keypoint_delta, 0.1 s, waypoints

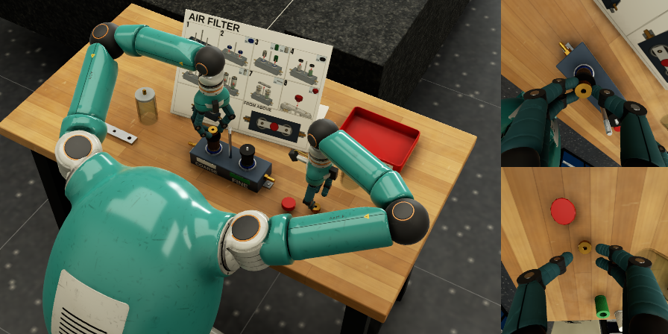R 167 1441 1102, 0 100 0, 50 0 87, 33, tips 0 -26 146, 12 24 147, -12 25 147. L -95 1370 1267, 0 100 -1, 95 0 30, 16, tips 0 17 144, 12 -16 146, -12 -15 145. Base. Camera 2337, 0 77 64, 100 0 0

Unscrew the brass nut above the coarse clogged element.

R500499500498501496503501504t500499500i500500500m500501500 L499499501477501508525501493t500465478i500529485m500527487 B500499501
